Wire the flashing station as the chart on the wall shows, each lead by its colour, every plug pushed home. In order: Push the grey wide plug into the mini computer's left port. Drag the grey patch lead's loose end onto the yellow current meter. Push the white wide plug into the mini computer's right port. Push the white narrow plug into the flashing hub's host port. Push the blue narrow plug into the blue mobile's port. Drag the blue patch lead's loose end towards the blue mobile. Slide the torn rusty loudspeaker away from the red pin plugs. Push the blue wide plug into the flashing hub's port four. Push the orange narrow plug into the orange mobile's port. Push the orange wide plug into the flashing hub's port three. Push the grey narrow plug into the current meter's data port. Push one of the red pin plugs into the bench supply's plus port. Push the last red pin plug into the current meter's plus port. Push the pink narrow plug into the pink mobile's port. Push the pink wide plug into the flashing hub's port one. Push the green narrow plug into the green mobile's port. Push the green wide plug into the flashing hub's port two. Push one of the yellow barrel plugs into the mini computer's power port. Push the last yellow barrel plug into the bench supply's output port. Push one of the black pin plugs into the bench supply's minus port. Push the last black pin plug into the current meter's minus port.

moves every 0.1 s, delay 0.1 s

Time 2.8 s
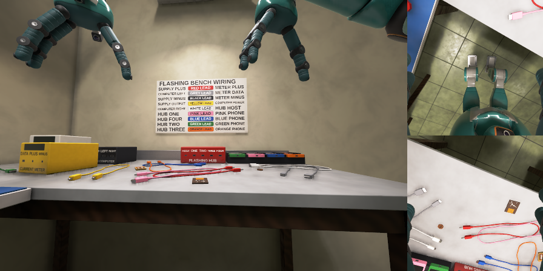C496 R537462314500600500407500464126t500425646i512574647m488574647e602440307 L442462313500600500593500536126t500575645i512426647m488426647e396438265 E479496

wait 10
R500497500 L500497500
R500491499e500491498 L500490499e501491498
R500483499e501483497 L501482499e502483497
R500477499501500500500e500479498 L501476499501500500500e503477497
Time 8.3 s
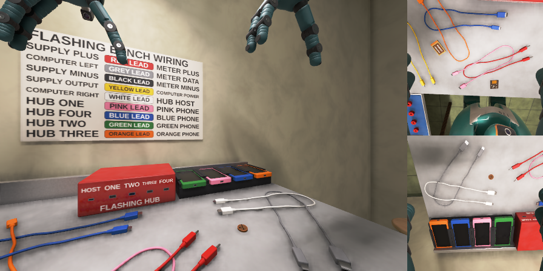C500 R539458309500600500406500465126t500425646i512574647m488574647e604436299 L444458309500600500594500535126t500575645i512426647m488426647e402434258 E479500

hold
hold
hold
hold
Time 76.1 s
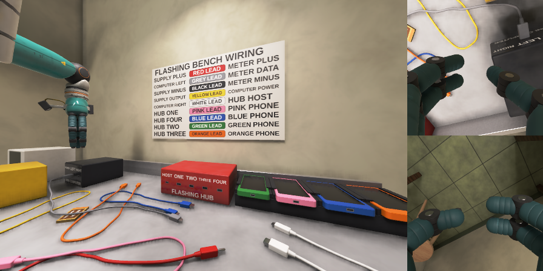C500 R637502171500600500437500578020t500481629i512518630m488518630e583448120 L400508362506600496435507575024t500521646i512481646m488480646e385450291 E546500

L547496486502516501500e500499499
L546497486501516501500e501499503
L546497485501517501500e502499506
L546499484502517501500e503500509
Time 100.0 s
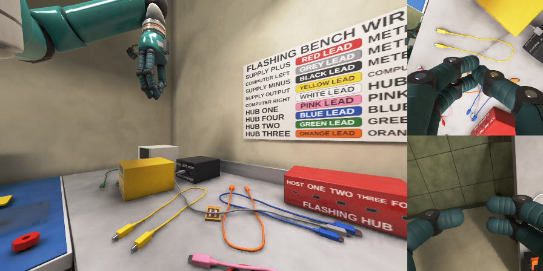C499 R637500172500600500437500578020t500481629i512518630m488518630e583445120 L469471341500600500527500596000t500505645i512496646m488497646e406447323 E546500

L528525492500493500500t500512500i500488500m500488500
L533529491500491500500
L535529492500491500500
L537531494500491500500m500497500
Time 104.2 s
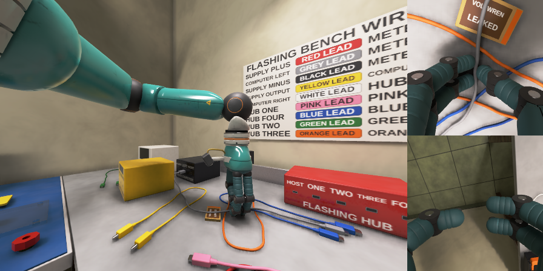C499 R637500172500600500437500578020t500481629i512518630m488518630e583445120 L521541331500600501482499598000t500510647i512492648m488493648e449471347 E546500

L500501499t500496499i500505499m500505499
L501499500t500490496i500507497m500507497
L501495500t500485494i500510495m500510495
L500489500t500482491i500513493m500513493
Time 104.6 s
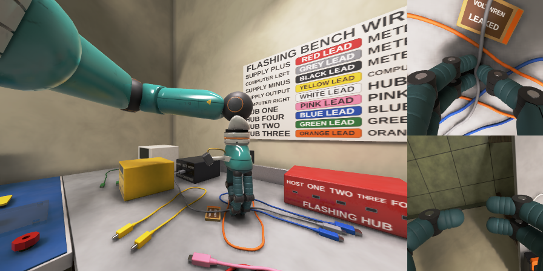C500 R634504172500600500437500578020t500481629i512518630m488518630e579449120 L518545330500600500482499598000t500510647i512494648m488495648e446475347 E546500

L500486500
L501486500t500484492i500512494m500512494
L504485500
L509483499
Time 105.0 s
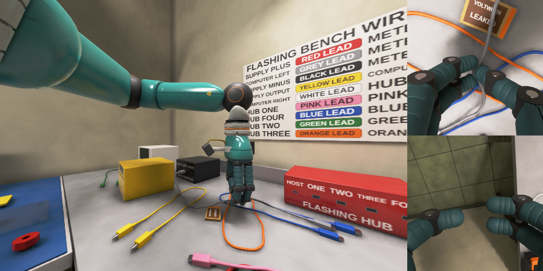C499 R637500172500600500437500578020t500481629i512518630m488518630e583445120 L522535330500600501482499598000t500508646i512495647m488496647e449469347 E546500

L513481497e513491500
L515480498
L516478498
L514478498
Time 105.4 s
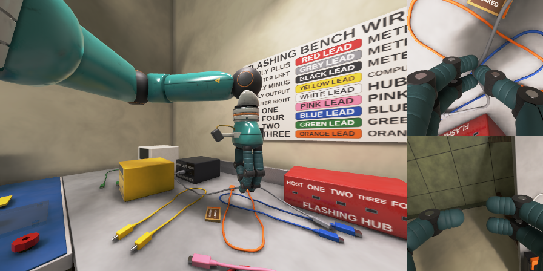C499 R637500172500600500437500578020t500481629i512518630m488518630e583445120 L528527330500600501482499598000t500508646i512495647m488496647e454466347 E546500

L512475499
L508473500
L505470500
L503468500
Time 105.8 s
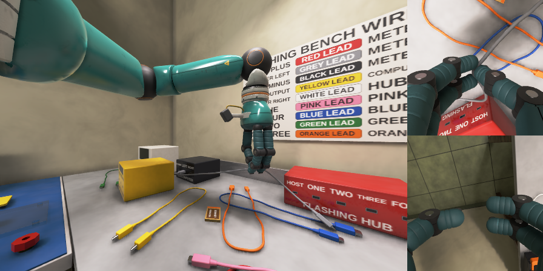C499 R637500172500600500437500578020t500481629i512518630m488518630e583445120 L532515329500600501482499598000t500507646i512495647m488496647e459462347 E546500

L502467500
L503467500
L503471499
L502478499
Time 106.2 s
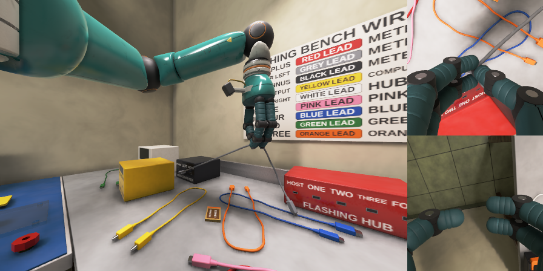C499 R637500172500600500437500578020t500481629i512518630m488518630e583445120 L533501329500600501482499598000t500507646i512495647m488496647e461457346 E546500

L502485499
hold
hold
hold
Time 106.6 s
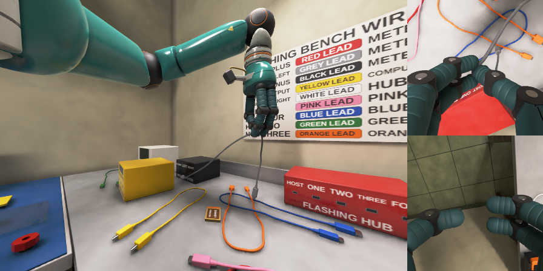C499 R637500172500600500437500578020t500481629i512518630m488518630e583445120 L534496329500600500482500598000t500507646i512496647m488497647e462454345 E546500

hold
hold
L500500500
hold
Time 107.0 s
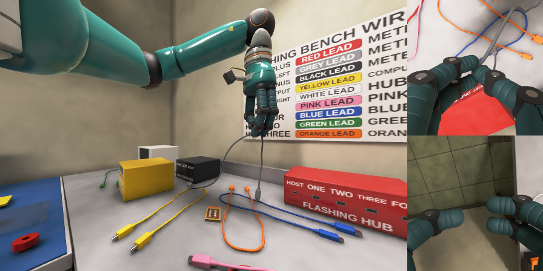C499 R637500172500600500437500578020t500481629i512518630m488518630e583445120 L533496329500600500482499598000t500507646i512496647m488497647e462454345 E546500

hold
hold
hold
hold
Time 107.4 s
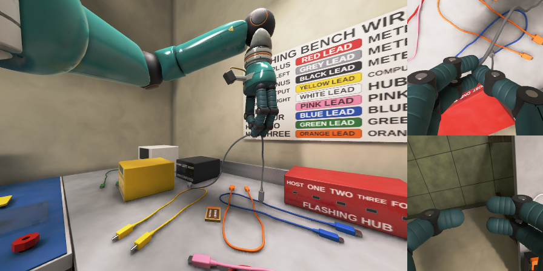C499 R637500172500600500437500578020t500481629i512518630m488518630e583445120 L533496329500600500482499598000t500507646i512496647m488497647e462454345 E546500

hold
hold
hold
hold
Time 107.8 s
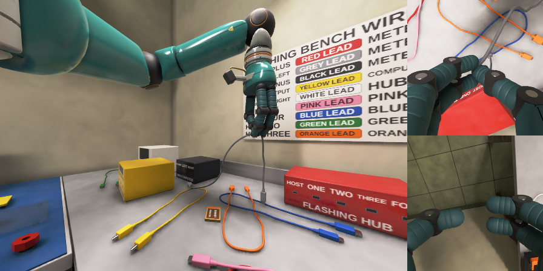C499 R637500172500600500437500578020t500481629i512518630m488518630e583445120 L533496329500600500482499598000t500507646i512496647m488497647e462454345 E546500

hold
hold
hold
hold
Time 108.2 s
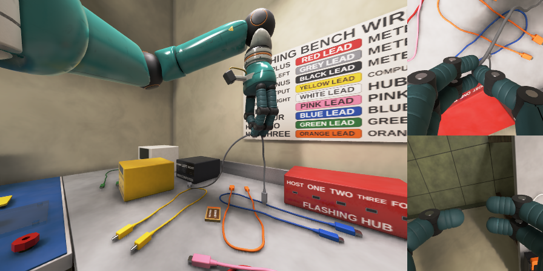C499 R637500172500600500437500578020t500481629i512518630m488518630e583445120 L533496329500600500482499598000t500507646i512496647m488497647e462454345 E546500

hold
hold
hold
hold
L498497502500499500500
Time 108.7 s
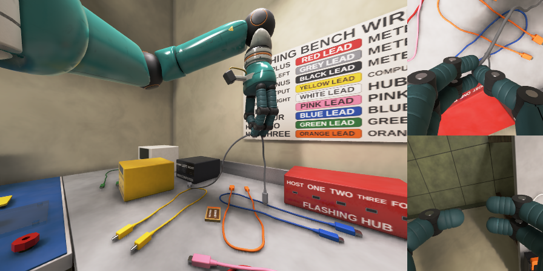C499 R637500172500600500437500578020t500481629i512518630m488518630e583445120 L533496329500600500482499598000t500507646i512496647m488497647e462454345 E546500

L495494504500498499500
L491490506500497499500
L487486509501496499500
L482480512501495498500
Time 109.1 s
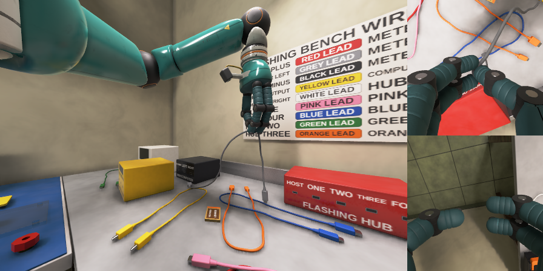C500 R633505172500600500437500578020t500481629i512518630m488518630e579450120 L528498331501600500479500598000t500507646i512496647m488497647e456458345 E546500

L477476515501493497500
L473475517501492497500
L472476519501492497500
L472480519501493498500
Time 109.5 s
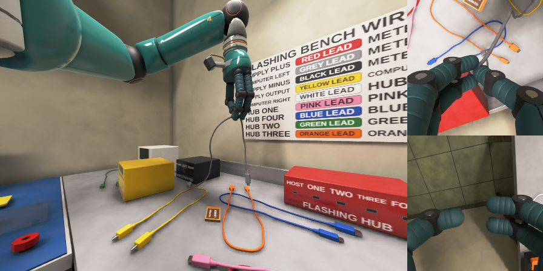C499 R637500172500600500437500578020t500481629i512518630m488518630e583445120 L520483338505600503468499595000t500507646i512496647m488497647e445450343 E546500

L472484518501493498500
L472489517500493499500
L470493517500492500500
L468497517500492500500
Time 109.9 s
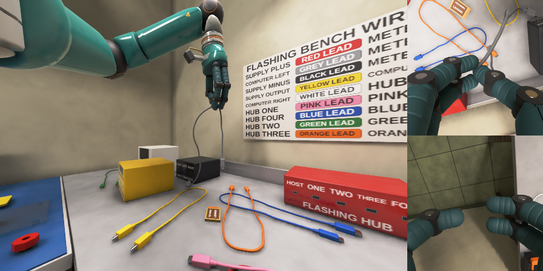C499 R637500172500600500437500578020t500481629i512518630m488518630e583445120 L509477345508600504459500591000t500507646i512496647m488497647e436449341 E546500

L467499517500493500500
L465499517500493500500
L465499517501493500500
L465499516501493501500
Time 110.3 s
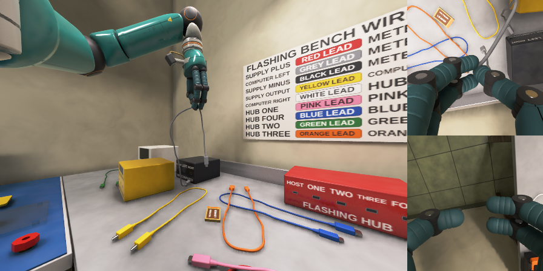C499 R637500172500600500437500578020t500481629i512518630m488518630e583445120 L495476353508600504449500586000t500507646i512496647m488497647e424448336 E546500

L466499516500493501500
L466498516500493500500
L466498515500493500500
L464499515500493501500
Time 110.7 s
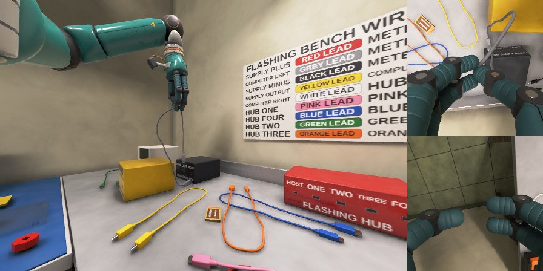C499 R637500172500600500437500578020t500481629i512518630m488518630e583445120 L480475360507600506440500580000t500507646i512496647m488497647e413448329 E546500

L463500517500493501500e483501486
L464500516500493500500e485502487
L466499515500493500500e487502488
L471499514501494500500e490500491
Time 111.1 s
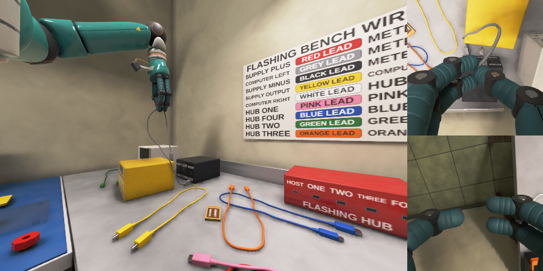C499 R637500172500600500437500578020t500481629i512518630m488518630e583446120 L462475368506600506431500572000t500507646i512496647m488497647e404448322 E546500

L478499512501496500500
L485499509500497501500
L492500505500498501500
L497500502
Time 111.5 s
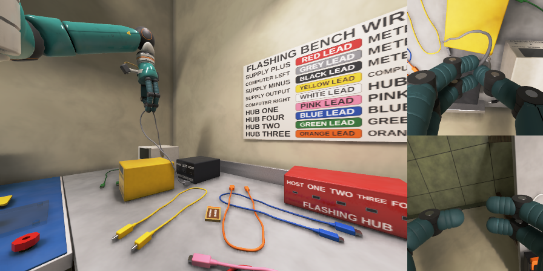C499 R637500172500600500437500578020t500481629i512518630m488518630e583445120 L453474372505600506427500568000t500507646i512496647m488497647e403448320 E546500

hold
hold
hold
hold
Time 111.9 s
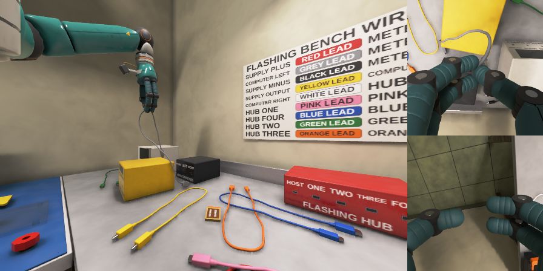C499 R637500172500600500437500578020t500481629i512518630m488518630e583445120 L452474373505600507426499568000t500507646i512496647m488497647e402448320 E546500

hold
L501500500
hold
hold
hold
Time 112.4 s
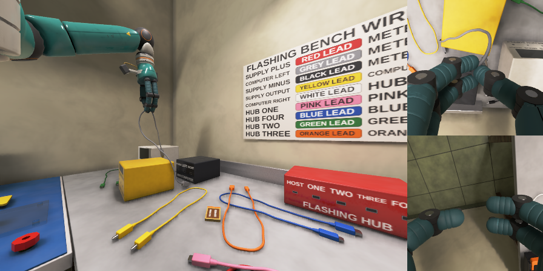C499 R637500172500600500437500578020t500481629i512518630m488518630e583445120 L453474373505600507426499568000t500507646i512496647m488497647e402448320 E546500

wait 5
L496499496500499500500
L492498492500498500500
L487496486500498500500
L484496482500498500500
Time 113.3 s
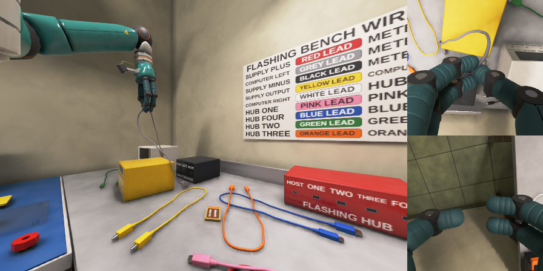C499 R637500172500600500437500578020t500481629i512518630m488518630e583445120 L451474371505600507425499566000t500507646i512496647m488497647e401448318 E546500

L482497481500497500500e485496478
L483500482500496500500e486493476
L491507485499494500500e489492479
L500516489499491500500e493494485
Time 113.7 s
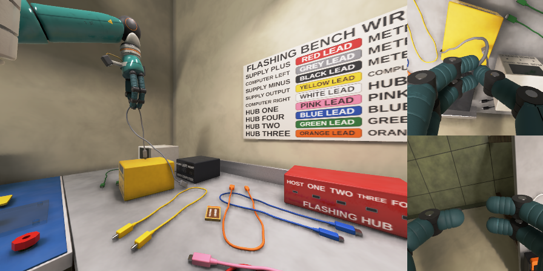C499 R637500172500600500437500578020t500481629i512518630m488518630e583445120 L444473363505600507422499563000t500507646i512496647m488497647e395446309 E546500

L507521490499489500500
L511522489499488500500
L512521488499487500500
L513520487498487501500
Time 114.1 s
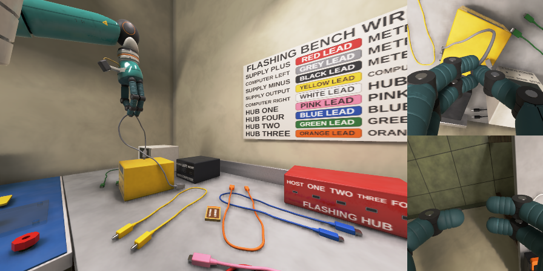C499 R637500172500600500437500578020t500481629i512518630m488518630e583445120 L447482357503600507412500548000t500507646i512496647m488497647e392444303 E546500

L513521487498488501500
L513522487499488500500
L511522488499487500500
L508522488498488500500e500501501
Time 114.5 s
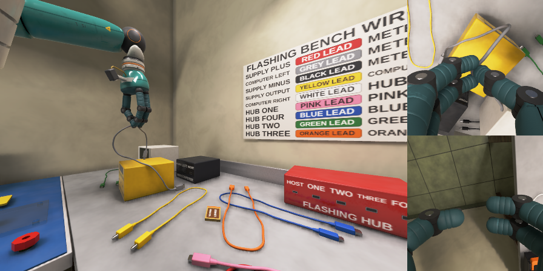C499 R637500172500600500437500578020t500481629i512518630m488518630e583445120 L452491352501600505405499532000t500507646i512496647m488497647e393443303 E546500

L507524487497488500500
L508523486497488500500
L507523487498489500500
L506523489498489500500
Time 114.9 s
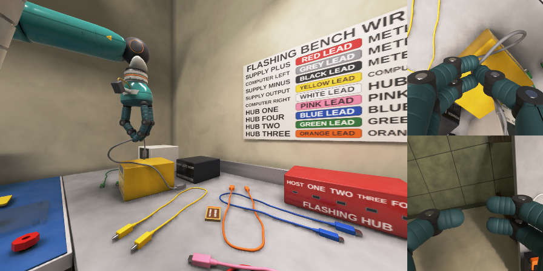C499 R637500172500600500437500578020t500481629i512518630m488518630e583445120 L456502346500600502401500512000t500507646i512496647m488497647e393442303 E546500

L504524491499490500500
L504524492500492500500
L503521494500494500500e501502503
L503515496500496499500
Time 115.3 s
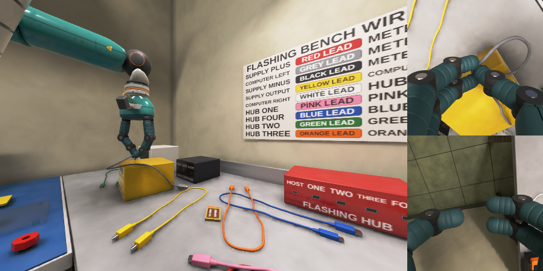C499 R637500172500600500437500578020t500481629i512518630m488518630e583445120 L457511342499600500400499499000t500507646i512496647m488497647e394441304 E546500

L501508498500498499500
L500502499
hold
hold
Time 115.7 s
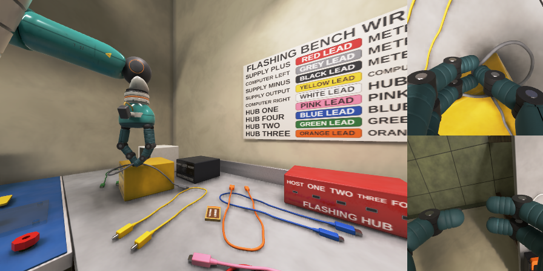C499 R637500172500600500437500578020t500481629i512518630m488518630e583445120 L458515341500600500400500495000t500507646i512496647m488497647e394442305 E546500

L500503500
L501506500
L501507500
L500506500
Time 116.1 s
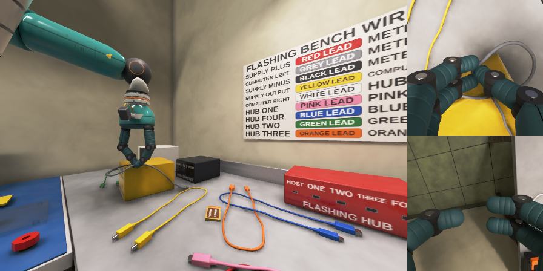C499 R637500172500600500437500578020t500481629i512518630m488518630e583445120 L458517341500600500400500495000t500507646i512496647m488497647e394442305 E546500

L500504500
hold
hold
hold
Lt500488494i500508496m500508496
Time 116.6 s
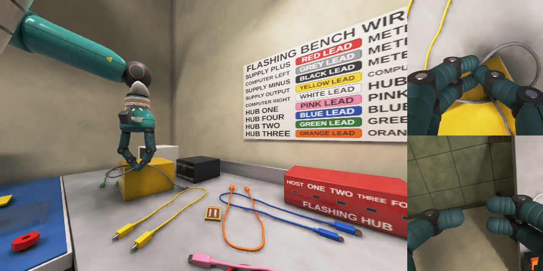C499 R637500172500600500437500578020t500481629i512518630m488518630e583445120 L458518341500600500400500495000t500507646i512496647m488497647e395442306 E546500

Lt500500498i500497499m500497499
Lt500513500i500486500m500485500
Lt500517500i500482500m500481500
Lt500519501i500481501m500480501
Lt500510500i500490500m500489500
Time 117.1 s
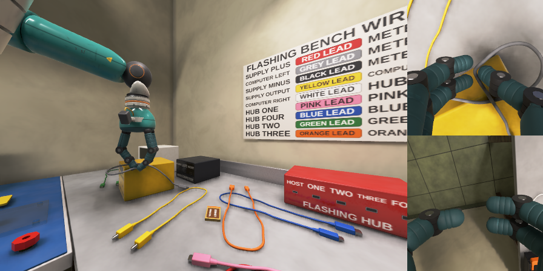C499 R637500172500600500437500578020t500481629i512518630m488518630e583445120 L458518341500600500400500495012t500516645i512486646m488487646e395442306 E546500

Lt500503500i500496500m500496500
hold
hold
Li500501500
hold
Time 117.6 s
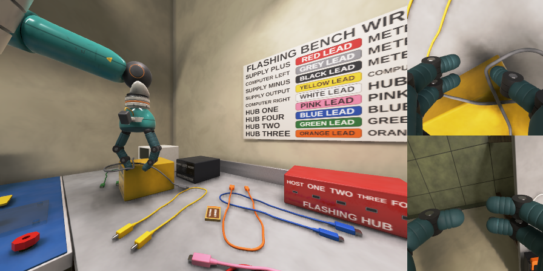C499 R637500172500600500437500578020t500481629i512518630m488518630e583445120 L458518341500600500400500495031t500525646i512477646m488477646e395442306 E546500

hold
L500495500
L501490499
L500483500
L498477501
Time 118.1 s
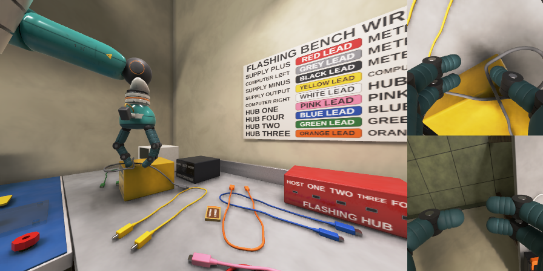C499 R637500172500600500437500578020t500481629i512518630m488518630e583445120 L458515341500600500400500495030t500525646i512477646m488477646e394442305 E546500

L496474504500501500500
L494474508500502500500e498503499
L491473514499504500500
L488473519499506500500
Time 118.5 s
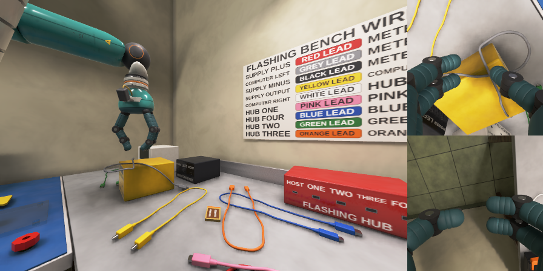C500 R634504172500600500437500578020t500481629i512518630m488518630e579450120 L452508344500600500400500498030t500524646i512477646m488477646e389446303 E546500

L489479517500505501500
L491485512501503501500
L495492506
L499497502500500500500
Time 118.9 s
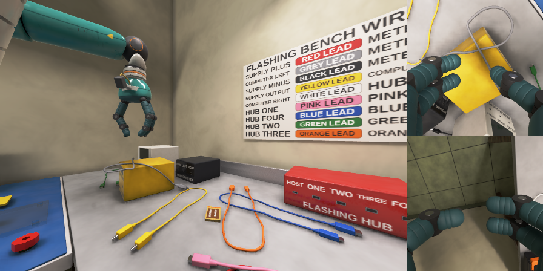C499 R637500172500600500437500578020t500481629i512518630m488518630e583445120 L452496350500600500400500504030t500524646i512477646m488477646e393442303 E546500

L500500500
hold
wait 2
B501502503
B502508510
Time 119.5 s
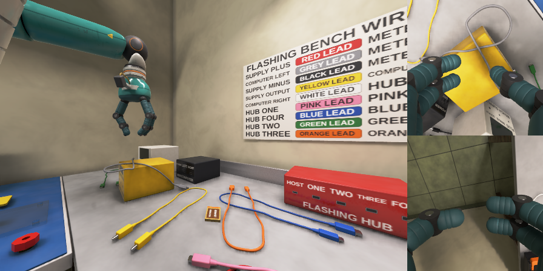C499 R637500172500600500437500578020t500481629i512518630m488518630e583445120 L452495350500600500400500504030t500524646i512477646m488477646e393442303 E546500

B504517520
B505524528
B506528531
B505526530
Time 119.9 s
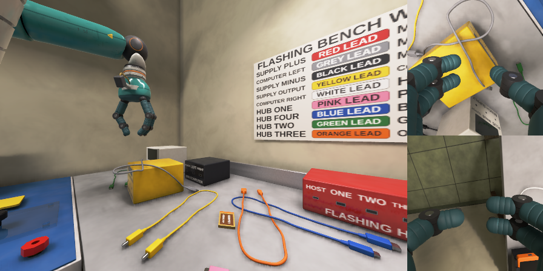C500 R634502175500600500436500577020t500481629i512518630m488518630e580447124 L446496352500600500400499503030t500524646i512477646m488477646e388443305 E546500

B504521524
L501499498 B503512515
hold
hold
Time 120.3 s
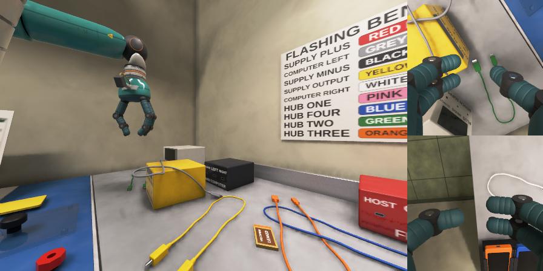C500 R633500170500600500437500578020t500481629i512518630m488518630e580446118 L448496348500600500400500504030t500524646i512477646m488477646e389442300 E546500

hold
hold
hold
hold
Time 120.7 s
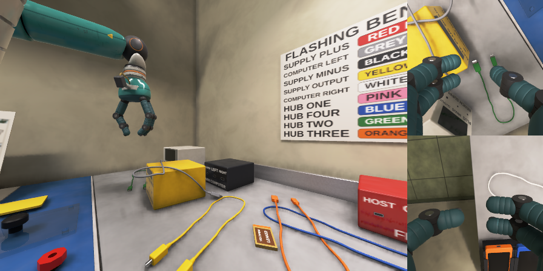C500 R634501169500600500437500578020t500481629i512518630m488518630e579446118 L448496347500600500400500504030t500524646i512477646m488477646e390442301 E546500

hold
L501501504499498500500t500497500i500502500m500502500
L502503510497496499500t500497499i500501500m500501500
L503506519493494499500t500493498i500505499m500504499
